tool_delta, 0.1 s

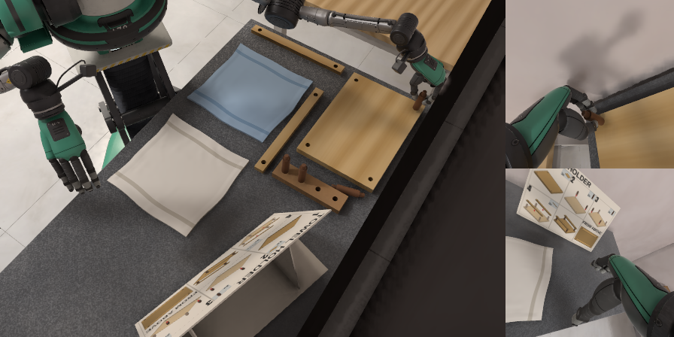R -367 864 528, 0 100 0, 46 0 -89, 96, tips 15 -12 123, 21 106 124, 4 106 125, -13 107 122, -28 104 102. L 461 1003 826, 0 100 0, -92 0 39, 12, tips 15 -34 124, 24 -61 125, 6 -61 125, -10 -43 56, -22 -42 51. Base. Camera 1077, 0 86 51, 100 0 0

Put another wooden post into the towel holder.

L499500495500500500488t501488497i499504499m500506498r500500500l501501501 B500500500
